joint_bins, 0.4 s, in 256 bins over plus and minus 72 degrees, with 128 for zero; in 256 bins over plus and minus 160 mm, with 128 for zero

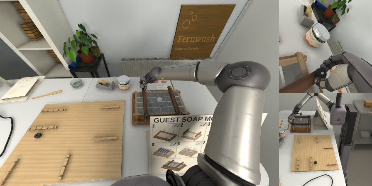R joints 130 28 35 95 104 26 -145, 584 -83 99, 0 0 -100, 92 38 0, 23, tips 13 22 104, 20 58 106, 5 57 106, -8 34 55. Torso joints 842. Base. Head -6 49. Camera 129 -9 562, 66 -6 -75, -10 -100 0

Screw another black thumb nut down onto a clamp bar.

128 128 128 128 128 128 128 14 128 138 124 128 123 126 127 124 126 128 128 126 128 128 128 128 128 128
